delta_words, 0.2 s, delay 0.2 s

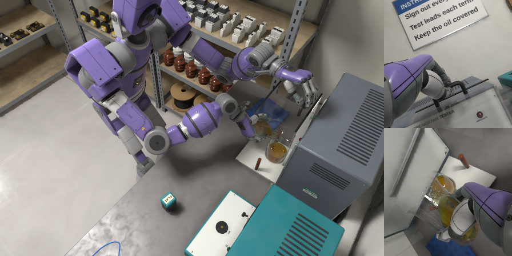R 297 915 712, 81 38 44, 3 73 -69, 70, tips 15 6 124, 21 90 125, 4 91 125, -12 93 122. L 358 652 593, 42 67 -62, -54 73 43, 0, tips 15 -40 124, 20 -52 123, 5 -47 122, -12 -50 120. Camera 1845, 0 79 61, 100 0 0

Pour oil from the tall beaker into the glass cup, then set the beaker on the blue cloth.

R left 1 down 4 away 1 tipnear 4 tipright 3 close 15t502536495i500478499m500487499r500495500 L left 1 up 2 away 1t500486495i500508496m500504497r500500500
